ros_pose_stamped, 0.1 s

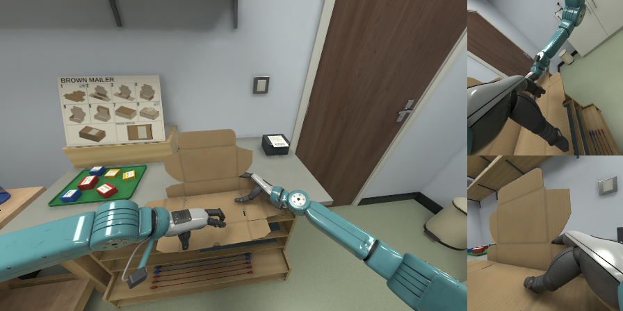R 585 -77 904, 15 86 -49, 90 8 43, 66, tips 24 9 124, 21 90 125, 4 89 125. L 415 40 923, 18 -20 -96, -34 91 -25, 96, tips 16 12 123, 22 -104 125, 5 -106 125. Base. Head -7 34. Camera 167 -11 1349, 82 -11 -56, -13 -99 0
right_pose: {position: {x: 0.5846, y: -0.0773, z: 0.9041}, orientation: {x: -0.497, y: -0.704, z: -0.459, w: 0.215}}
right_gripper: {position: 0.0660}
right_thumb: {thumb_x: 0.0245, thumb_y: 0.0088, thumb_z: 0.1244}
right_index: {index_x: 0.0206, index_y: 0.0903, index_z: 0.1254}
right_middle: {middle_x: 0.0040, middle_y: 0.0892, middle_z: 0.1252}
left_pose: {position: {x: 0.4152, y: 0.0396, z: 0.9226}, orientation: {x: -0.183, y: 0.974, z: -0.117, w: 0.069}}
left_gripper: {position: 0.0960}
left_thumb: {thumb_x: 0.0156, thumb_y: 0.0119, thumb_z: 0.1231}
left_index: {index_x: 0.0215, index_y: -0.1042, index_z: 0.1248}
left_middle: {middle_x: 0.0045, middle_y: -0.1062, middle_z: 0.1254}
base: {forward: 0.0000, left: 0.0000, turn_left: 0.000}
head: {pan: -0.128, tilt: 0.595}

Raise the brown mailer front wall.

right_pose: {position: {x: 0.5805, y: -0.0743, z: 0.8909}, orientation: {x: -0.495, y: -0.711, z: -0.453, w: 0.209}}
right_gripper: {position: 0.0762}
right_thumb: {thumb_x: 0.0005, thumb_y: -0.0032, thumb_z: 0.1214}
right_index: {index_x: 0.0217, index_y: 0.0875, index_z: 0.1260}
right_middle: {middle_x: 0.0040, middle_y: 0.0889, middle_z: 0.1252}
left_pose: {position: {x: 0.3659, y: 0.0333, z: 0.9064}, orientation: {x: -0.248, y: 0.947, z: -0.195, w: 0.065}}
left_thumb: {thumb_x: 0.0156, thumb_y: 0.0116, thumb_z: 0.1234}
left_index: {index_x: 0.0216, index_y: -0.1059, index_z: 0.1245}
left_middle: {middle_x: 0.0040, middle_y: -0.1058, middle_z: 0.1256}
base: {forward: 0.0000, left: -0.0001, turn_left: 0.000}
